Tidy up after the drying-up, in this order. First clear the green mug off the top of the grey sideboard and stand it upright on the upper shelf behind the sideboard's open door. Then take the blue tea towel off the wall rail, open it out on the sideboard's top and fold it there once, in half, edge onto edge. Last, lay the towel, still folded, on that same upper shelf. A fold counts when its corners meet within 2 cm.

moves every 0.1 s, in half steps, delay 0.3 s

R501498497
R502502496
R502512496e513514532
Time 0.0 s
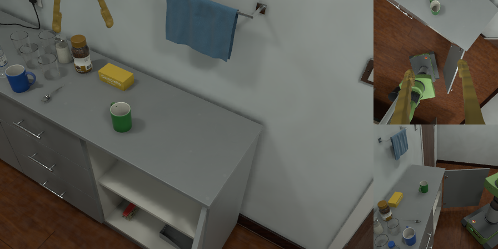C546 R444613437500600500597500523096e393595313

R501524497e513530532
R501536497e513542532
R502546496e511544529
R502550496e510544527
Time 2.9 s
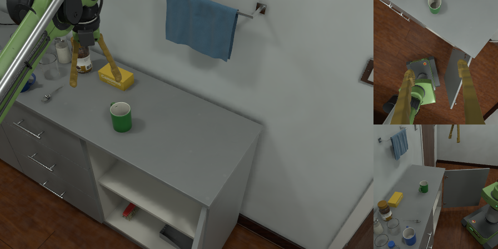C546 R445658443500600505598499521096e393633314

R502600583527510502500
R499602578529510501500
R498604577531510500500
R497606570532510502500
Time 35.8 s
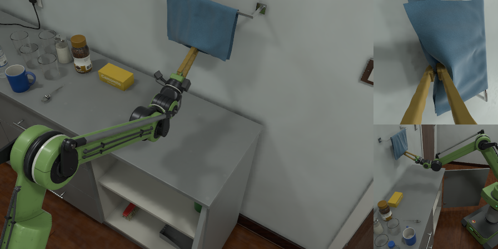C546 R513694543543459580480409465001e428660378

R491506466468500520500
R494508464466502521500
R486508466465502519500
R483508468467504518500
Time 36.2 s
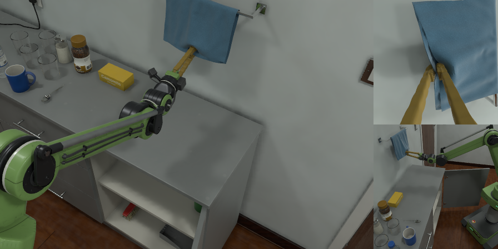C546 R510696537545486588493401488001e421649365

R486506466468506520500
R488506465469508519500
R490504469473506514500
R491504478479506511500
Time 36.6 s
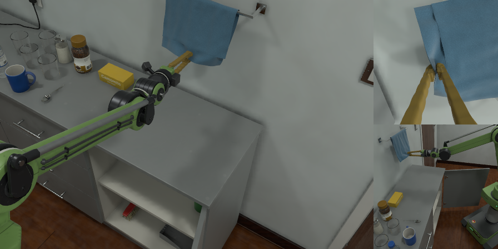C546 R506698531548514587507401512001e415643354

R497502488
hold
hold
hold
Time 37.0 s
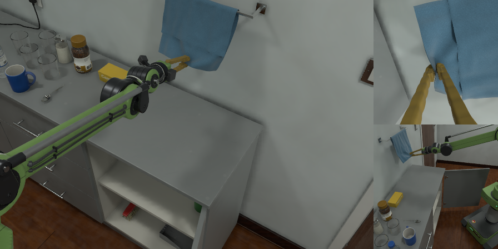C546 R503699526549533580518406528001e411640348

hold
hold
R501498497
hold
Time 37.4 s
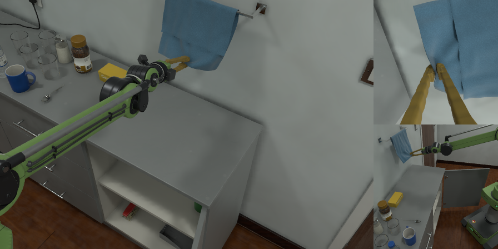C546 R503699526549534580518406529001e411640347

hold
R485520472497500502500
R460552433493500504500
R430586383493500504500
R408616348492500505500
R391632321488500507500
R378648300484500512500
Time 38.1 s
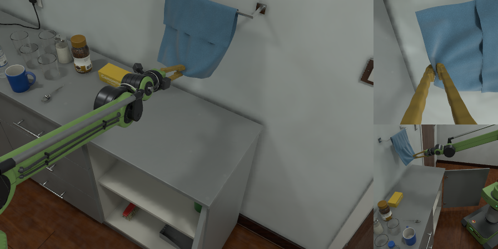C546 R498707517549537579519407531001e409638343

R371660288479500515500
R379658302475500516500
R399648334471500518500
R435636392469500519500
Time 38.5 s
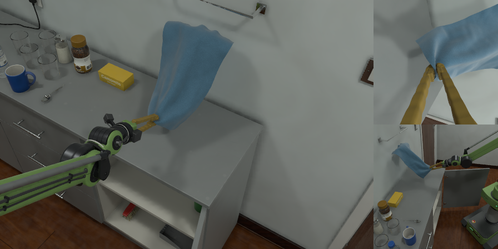C546 R474736479547544576524410538001e397633322

R468622445471500518500
R497596492476500515500
R511566514481500512500
R512534516
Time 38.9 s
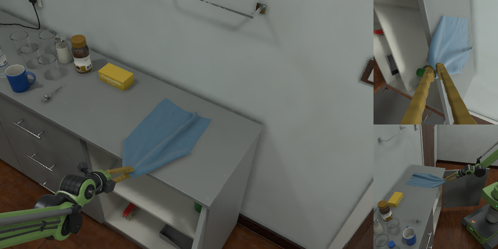C546 R456766449542561567532421552001e392633311

R505510504
hold
hold
hold
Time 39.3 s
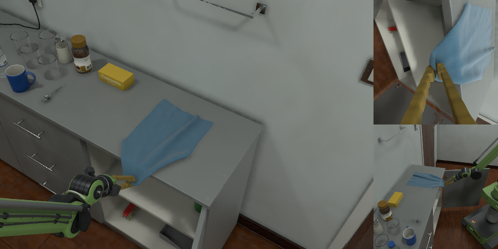C546 R457778451538570561537428559002e398634326

hold
hold
hold
hold
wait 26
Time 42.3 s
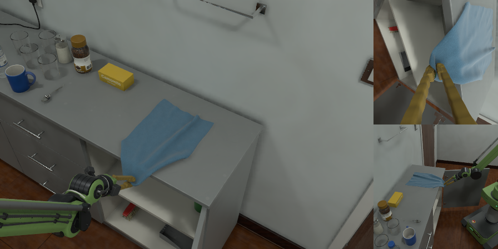C546 R457778451538570560537429560002e398634325

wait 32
R502498499500500500528
hold
hold
hold
hold
hold
hold
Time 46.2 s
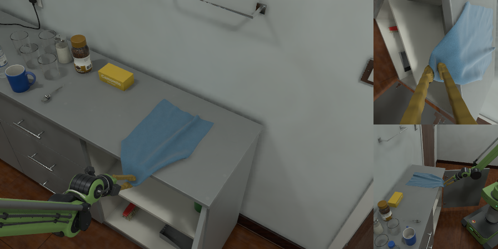C546 R457778451538570560537429560012e398634326

hold
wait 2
R492484484
R484468470501500502500
R477448460500502504500
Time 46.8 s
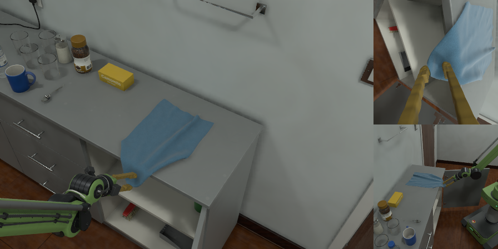C546 R457778451538570560537429560030e398634326

R481436465500506507500
R493418485501516516500
R510404513501526525500
R526400534501534532500
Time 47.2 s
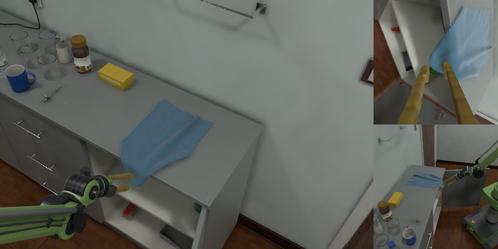C546 R454773446537571560538430560030e394633314

R535406544502540534505
R542426556502542534500
R547444565504544533514
R556466571503544531500
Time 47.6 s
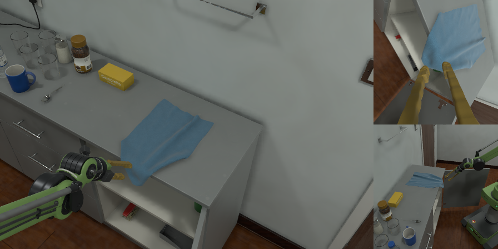C546 R455754447534577553559438552030e387633299

R561482575502546529516
R562494577501546528500
R563498579502546527511
R563500579502546527500
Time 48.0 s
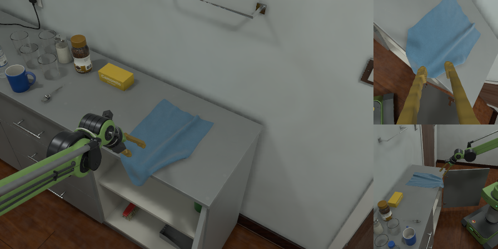C546 R464742461529585544585456529043e392633310

R564502580501546528512
R562506581500544526500
R566514584500542523500
R564522580500538519500
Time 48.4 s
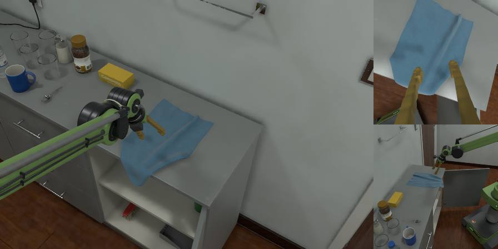C546 R477742478525590535597475497060e403635332

R559530576501534516500
R554536572498530513500
R551538567497526511500
R540532553498520508500
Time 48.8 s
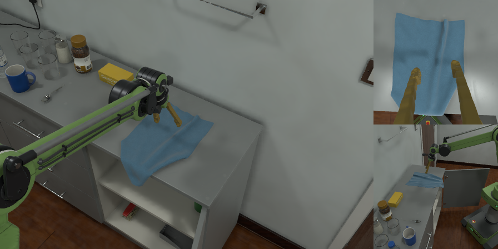C546 R490745495518595527594492468068e416643354

R529522536501514506500
R515508517
R506502506
hold
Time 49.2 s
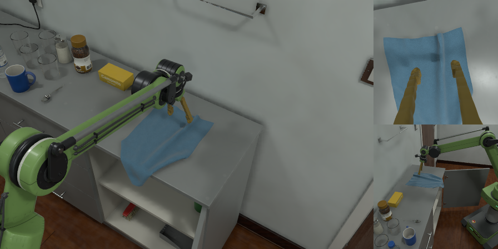C546 R500753510514597522587499450068e426655371

R501498497500500500500
R501498497
R502500499
R506514501
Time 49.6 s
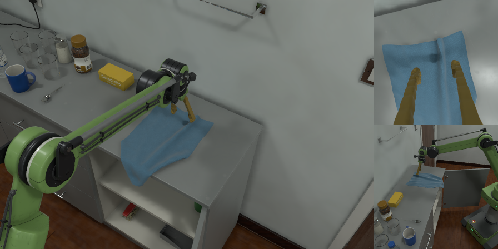C546 R502754512513597522585500448068e428657374

R508528502500500500504
R512540504
R512544504
R508540502
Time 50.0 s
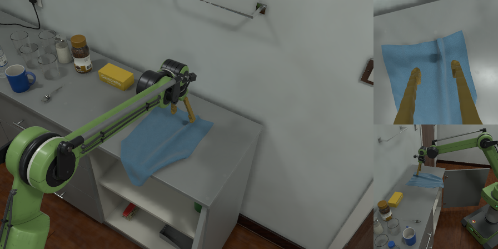C546 R503756512513597522585500448068e428657375

R504530500
R502524499
R502522499
R499512498
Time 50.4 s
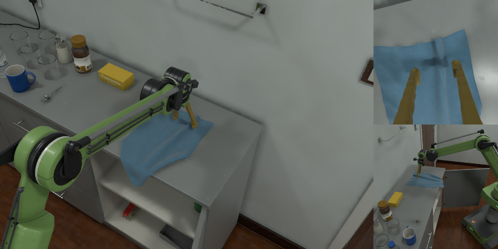C546 R505765513513597522585500448072e431660378

R501504497
hold
hold
hold
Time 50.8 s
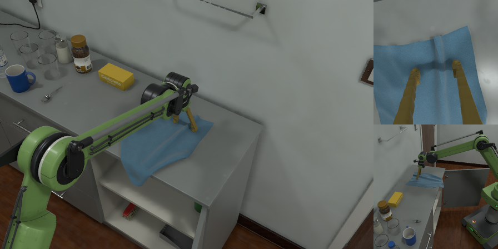C546 R505769513513597522585500448072e431661379

R500502500
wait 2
R501502497502500499512
R501502497503500498523
R501502497503500498500
R500504496503500498500
R498502497503500498500
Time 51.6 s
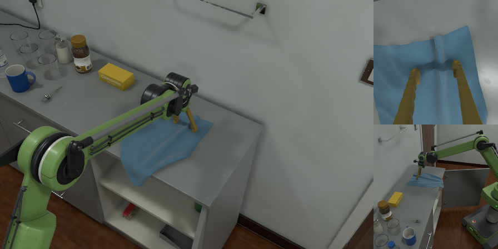C546 R505770513514597522585500448072e431661379

R497500495503500498500
R491500482
R481500465500500500500
R471498450498500501500
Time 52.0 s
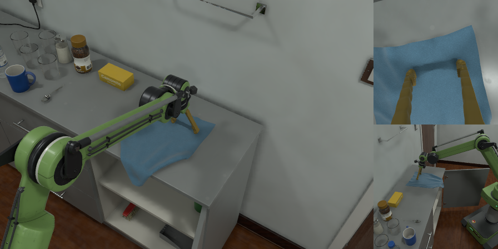C546 R505770513515596525585500447095e431660378

R465500440
R463500436498500501500
R460500435
R461500437497500502500
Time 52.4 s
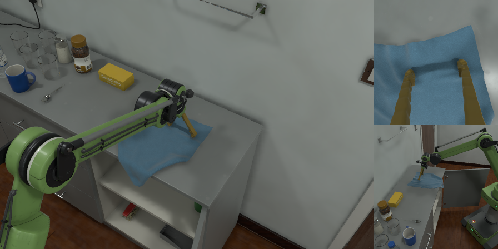C546 R501770507515595525585500447095e428656373

R462500434
R462500434497500502500
R460500433
R463500436497500502500
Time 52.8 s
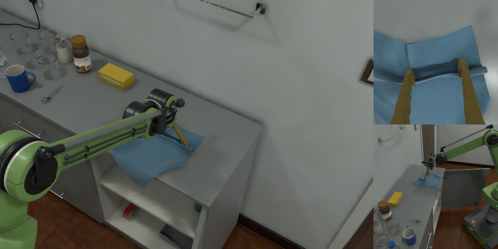C546 R492770494515596525585500447095e422649363

R464500438
R469500446
R476500458
R488500477
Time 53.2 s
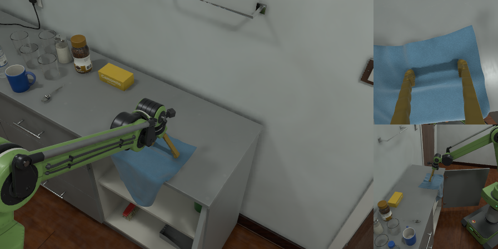C546 R484770480514596524585500447095e416643353

R497500492498500501500
hold
R504500502498500501500
R512500516
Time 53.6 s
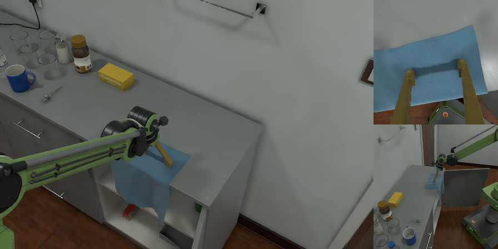C546 R479770472514596523585500447095e412640347

R524500535
R536500553
R542500563
R545500569
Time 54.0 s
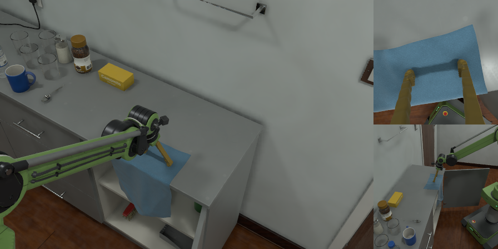C546 R480770473513597522585500447095e413641348

R544498567
R544498567
R544500567
R542498568
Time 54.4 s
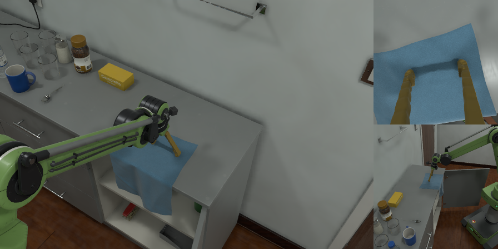C546 R488770486513597522585500447095e419646358

R542498568
R544500567
R543498565
R543498565
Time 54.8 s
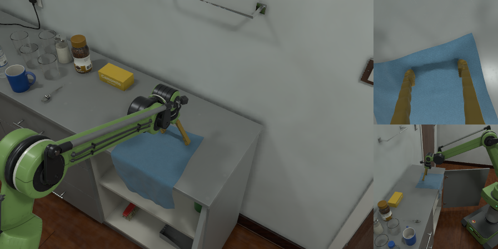C546 R496770500513597521585500447095e426653369

R544500567
R544498567
R540498565
R534498554
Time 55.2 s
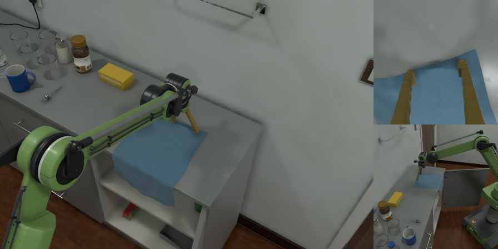C546 R505770514513597521585500447095e432663380

R528498541
R515498521
R506500506
hold
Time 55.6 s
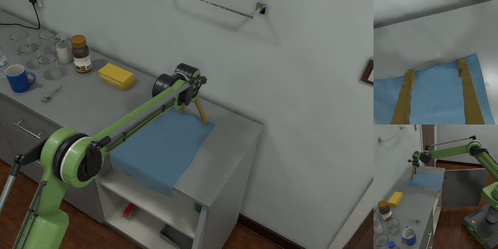C546 R514770528513597521585500447095e438674391

hold
hold
hold
hold
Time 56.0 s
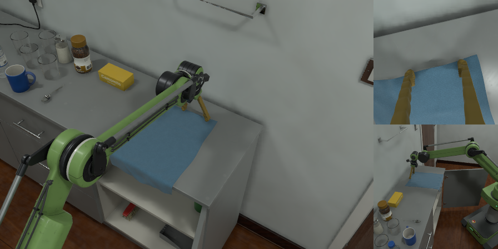C546 R516770531513597522585500448095e440677393

hold
hold
hold
hold
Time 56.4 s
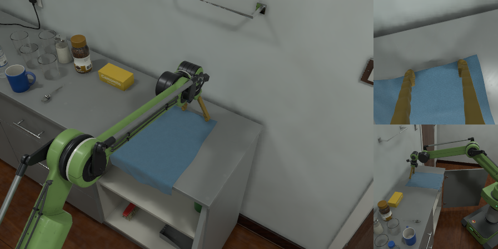C546 R516770531513597522585500447095e440677393

hold
R499482498
R493468497500500500493
R476470491503500498495
